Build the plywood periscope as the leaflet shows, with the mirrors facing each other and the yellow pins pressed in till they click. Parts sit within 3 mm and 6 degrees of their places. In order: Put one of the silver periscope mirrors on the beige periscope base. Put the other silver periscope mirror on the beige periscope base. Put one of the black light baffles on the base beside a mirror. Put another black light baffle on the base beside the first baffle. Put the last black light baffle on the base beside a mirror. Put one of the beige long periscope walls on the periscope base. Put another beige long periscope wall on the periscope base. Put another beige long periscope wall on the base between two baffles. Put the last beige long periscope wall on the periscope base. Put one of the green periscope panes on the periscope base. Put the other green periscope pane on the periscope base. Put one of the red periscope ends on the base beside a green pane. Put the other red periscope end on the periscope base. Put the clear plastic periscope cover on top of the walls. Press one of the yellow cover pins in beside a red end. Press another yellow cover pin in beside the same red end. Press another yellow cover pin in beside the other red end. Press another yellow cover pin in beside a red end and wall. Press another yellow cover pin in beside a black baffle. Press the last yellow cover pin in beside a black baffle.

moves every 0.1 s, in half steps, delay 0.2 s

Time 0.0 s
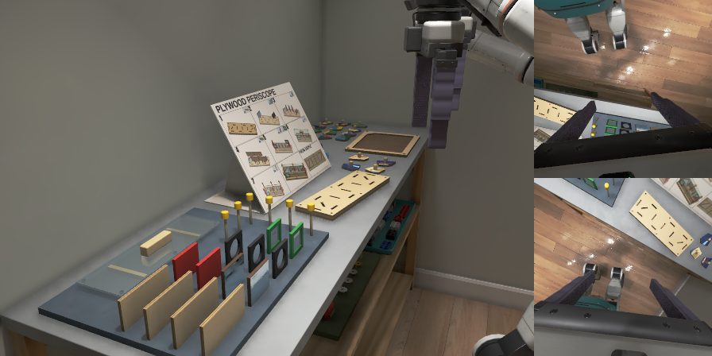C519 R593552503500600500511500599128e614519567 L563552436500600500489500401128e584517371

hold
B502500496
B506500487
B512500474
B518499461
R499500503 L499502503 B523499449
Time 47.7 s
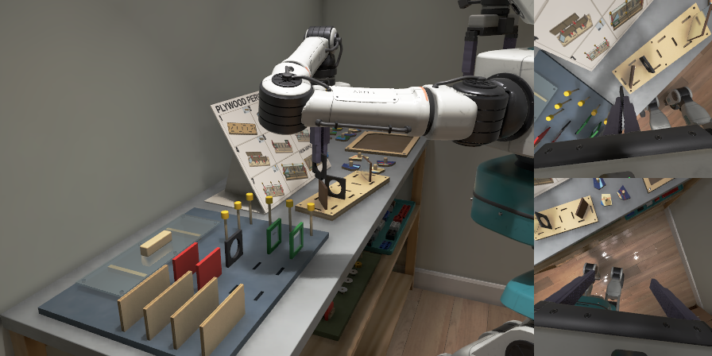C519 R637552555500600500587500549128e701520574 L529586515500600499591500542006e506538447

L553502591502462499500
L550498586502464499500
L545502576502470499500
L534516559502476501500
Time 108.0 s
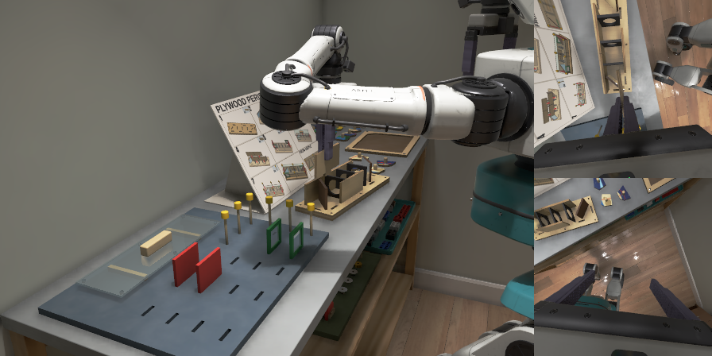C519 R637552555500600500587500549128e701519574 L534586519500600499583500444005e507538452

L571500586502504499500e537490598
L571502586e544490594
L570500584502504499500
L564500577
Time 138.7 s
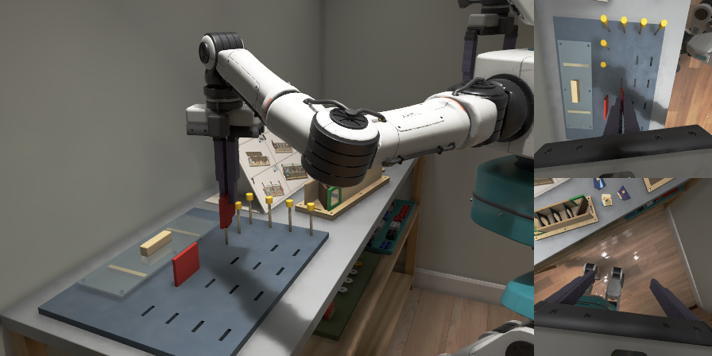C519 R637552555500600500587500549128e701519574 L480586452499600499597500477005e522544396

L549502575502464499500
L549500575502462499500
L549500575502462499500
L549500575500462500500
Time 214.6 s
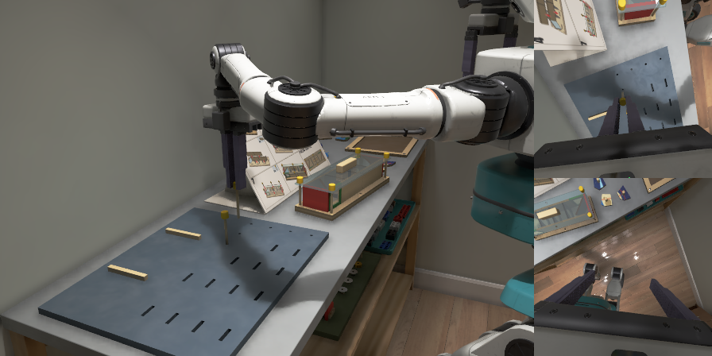C519 R637552555500600500587500549128e701518574 L481590489502600495580495440015e508539425

L559476568
L571492579
L573498581502500501500
L573500581504500501500
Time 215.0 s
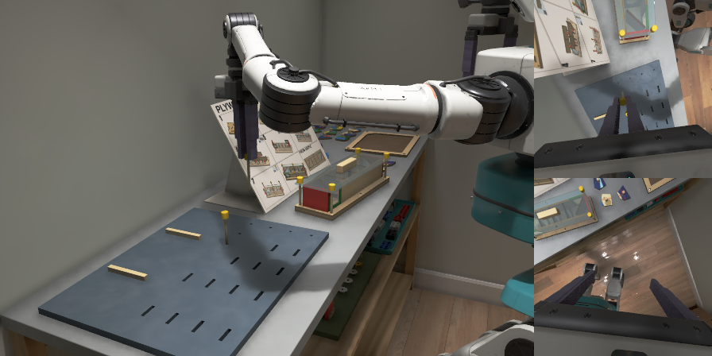C519 R637552555500600500587500549128e701518574 L489578498502600495580496440015e507535433

L571500581
L571500581e505486569
L571502581504500499500e510482570
L571500581
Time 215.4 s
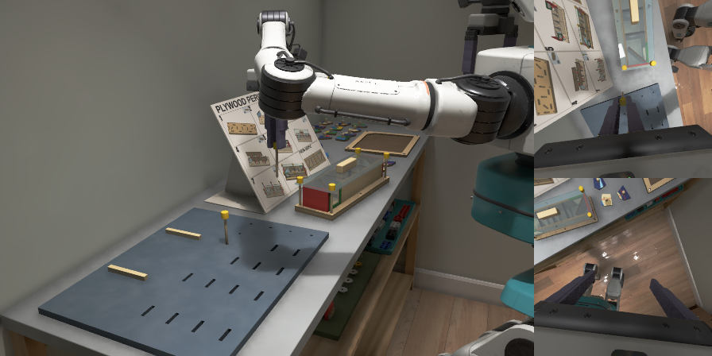C519 R637552555500600500587500549128e701518574 L505578516501600496580497440015e507533447

L571500581504502501500
L571500581
L571500581
L568500576
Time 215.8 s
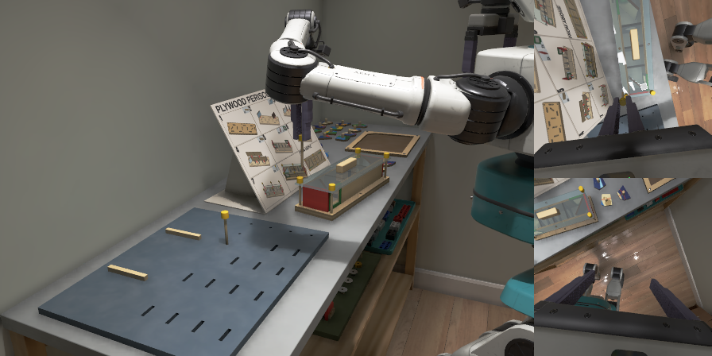C519 R637552555500600500587500549128e701518574 L521578534501600498580498440015e510529463

L559502566504500501500
L547508553
L535514540
L519520524
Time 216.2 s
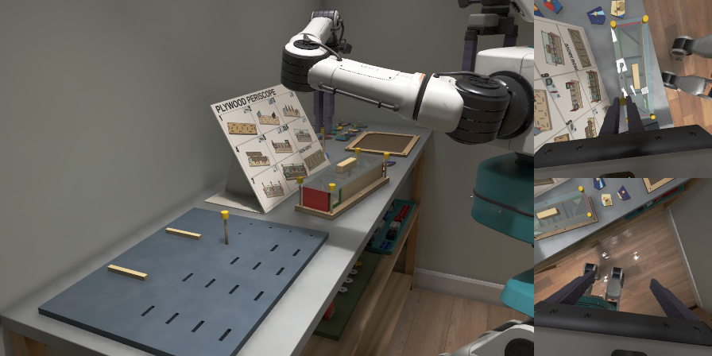C519 R637552555500600500587500549128e701518574 L535578550500600499580499439015e517528480

L507520508
hold
L500504500
hold
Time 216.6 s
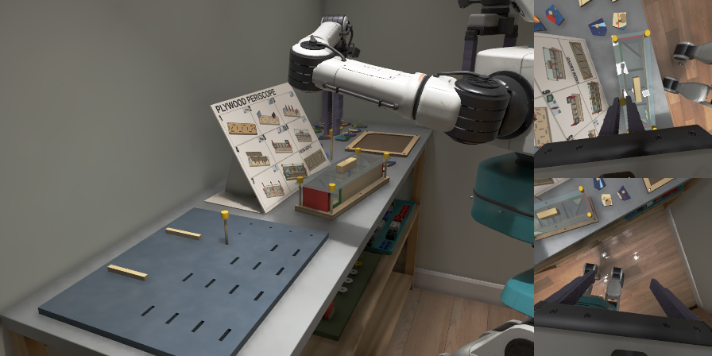C519 R637552555500600500587500549128e701518574 L540581556500600499580500439015e520529485

hold
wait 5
L500510500
L501522498499498498500
L499534498
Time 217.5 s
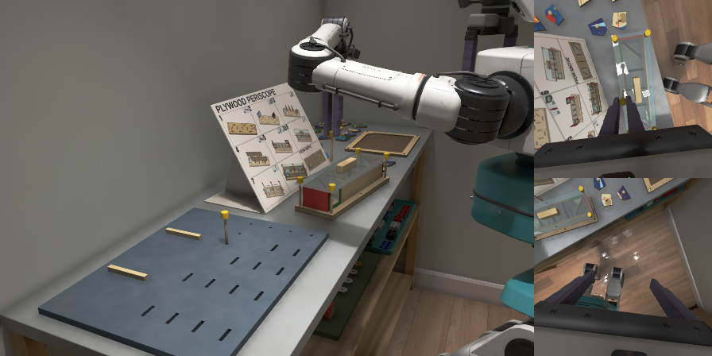C519 R637552555500600500587500549128e701518574 L540582556500600500580500439015e520529485

L500540500
L500550500
L498558501
L498552501
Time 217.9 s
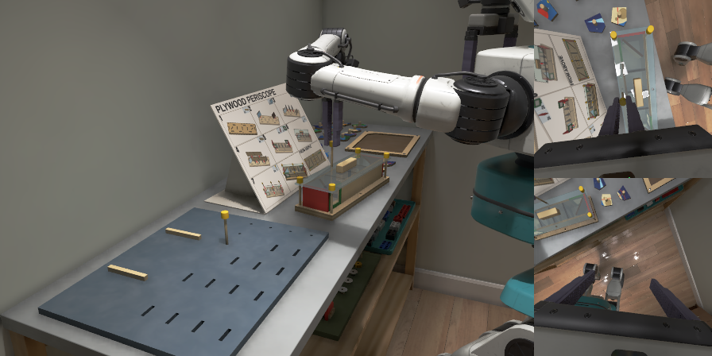C519 R637552555500600500587500549128e701518574 L541590555501600499580499440015e519533485

L500540500
L500530500
L500522500
L500520500
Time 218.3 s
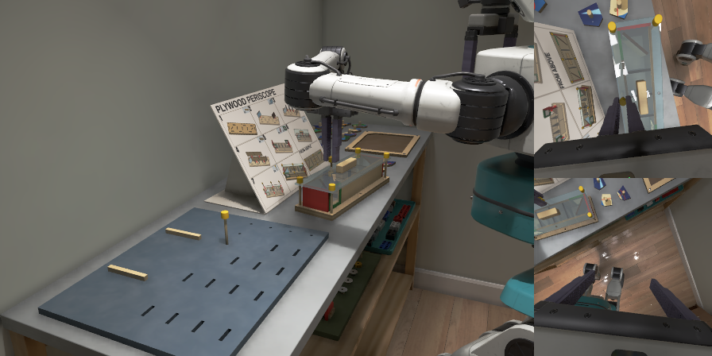C519 R637552555500600500587500549128e701518574 L540600555501600499580499440015e518538484

L500522500e501500502
hold
L499512498
hold
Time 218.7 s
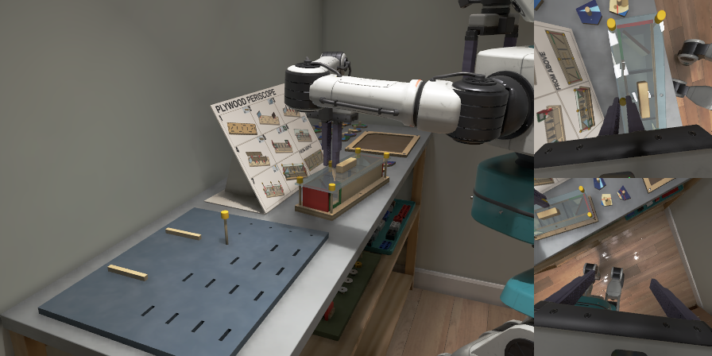C519 R637552554500600500587500549128e701518574 L540603556501600500580499440015e518539484

hold
hold
L499502498
L499494498
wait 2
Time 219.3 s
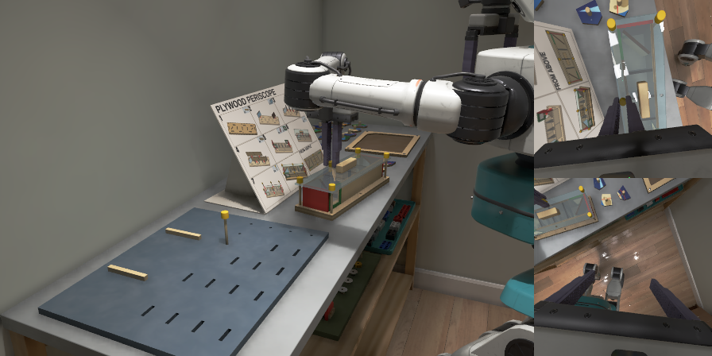C519 R637552554500600500587500549128e701518574 L540603556501600500580499440015e518538484

L500494500
hold
hold
hold
hold
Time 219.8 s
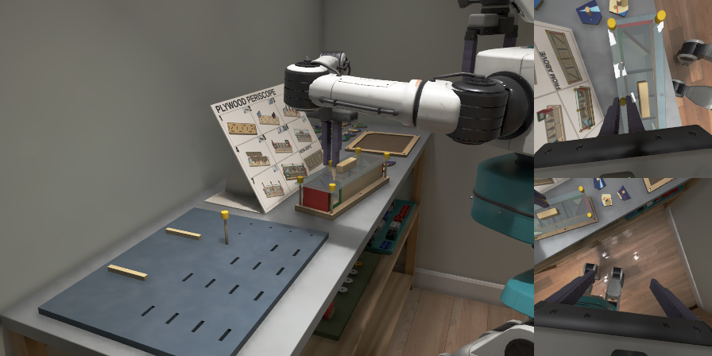C519 R637552555500600500587500549128e701518574 L540603555501600500580499440015e518538484

L500500500
L500502500
L500502500
L500502500498500501514
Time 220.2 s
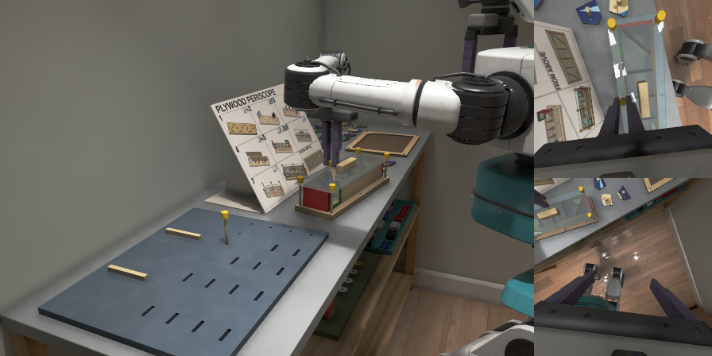C519 R637552555500600500587500549128e701518574 L540603555501600500580499440015e518538484

hold
hold
hold
hold
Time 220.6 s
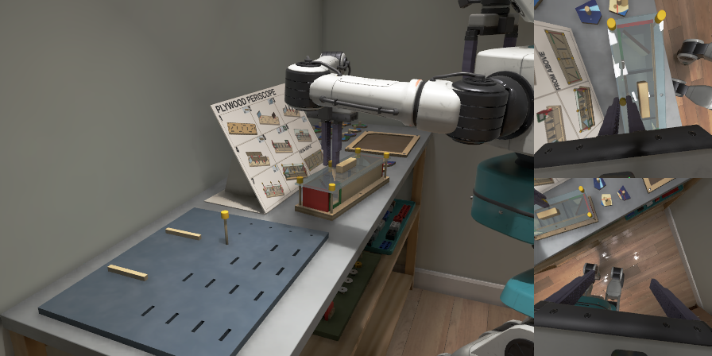C519 R637552555500600500587500549128e701518574 L540603556501600499580499440027e518538484

hold
L500476500
L496452495
L474456468
L450476435
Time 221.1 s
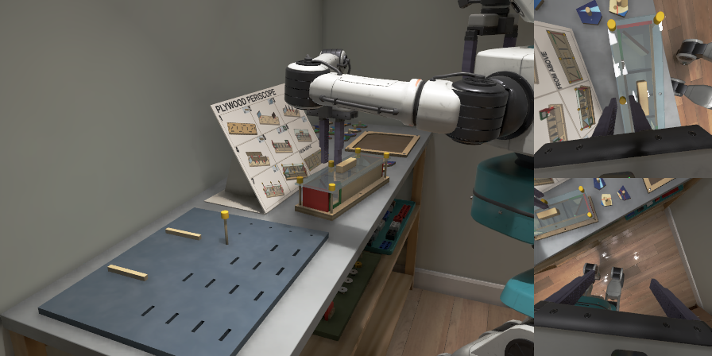C519 R637552555500600500587500549128e701518574 L540601555501600499580498440029e518537484

L432490418
L429496412
L431500412500500500500
L431500412
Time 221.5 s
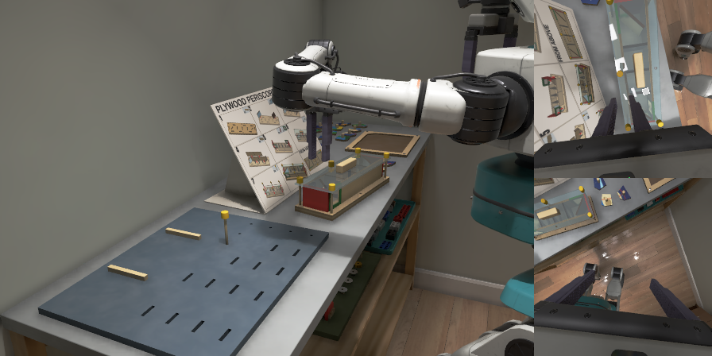C519 R637552555500600500587500549128e701518574 L529595541501600499580499440029e512535472

L428500410
L428500410
L429502412
L429500412
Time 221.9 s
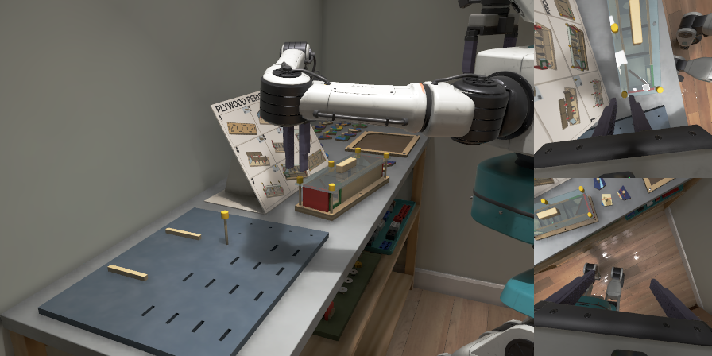C519 R637552555500600500587500549128e701518574 L513595522501600500580499440029e507537450

L429500412
L429500412
L431500412501500502500
L431500414
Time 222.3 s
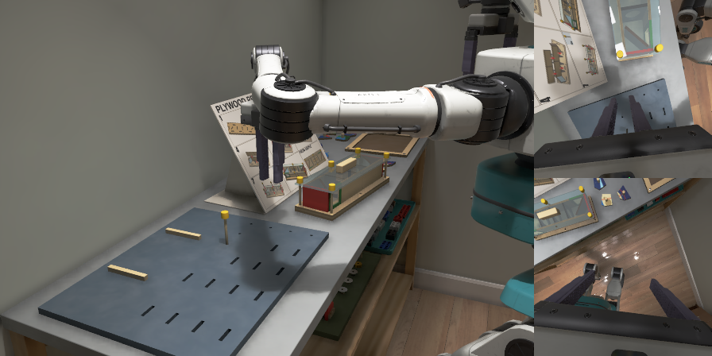C519 R637552555500600500587500549128e701518574 L500595505501600500580499440029e507540432

L432500418
L439500426
L451502437
L461504451
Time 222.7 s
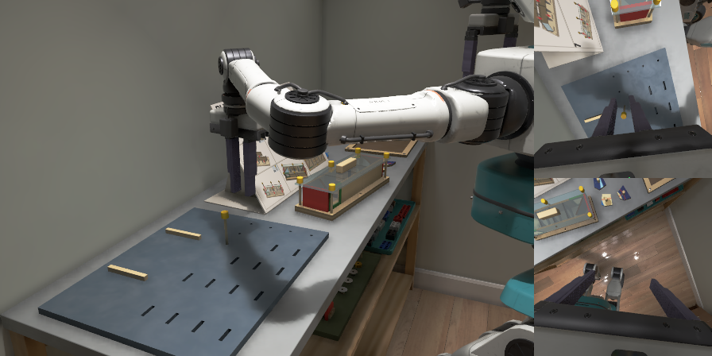C519 R637552555500600500587500549128e701518574 L483595484500600501580500440029e511541417

L475510470
L488516487
L496512495
hold
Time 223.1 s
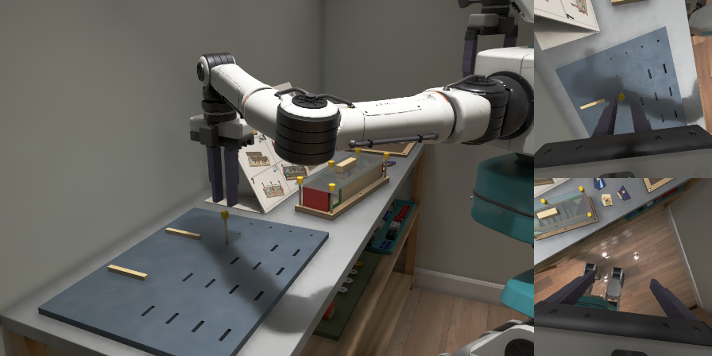C519 R637552555500600500587500549128e701518574 L476596475500600500580500440029e513542411

hold
hold
hold
L499512504496500499500
L498522509489500499500
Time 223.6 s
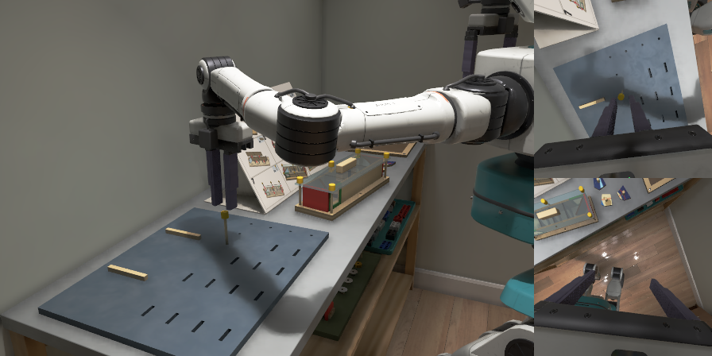C519 R637552555500600500587500549128e701518574 L475597475500600500580500440029e513542411

L498530509491500498500
L499530502496500499500
L499518498
hold
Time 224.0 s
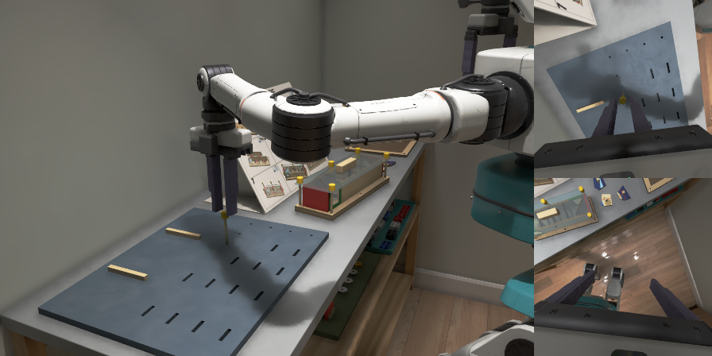C519 R637552555500600500587500549128e701518574 L475601476501600495580496440029e511542415

hold
L500500500500500500471
hold
hold
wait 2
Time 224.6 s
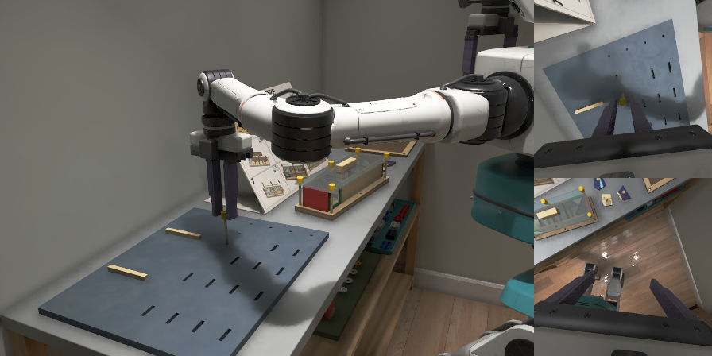C519 R637552555500600500587500549128e701518574 L475604476501600494580496440029e511543415

hold
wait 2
L501476502
L501450502
L501428502
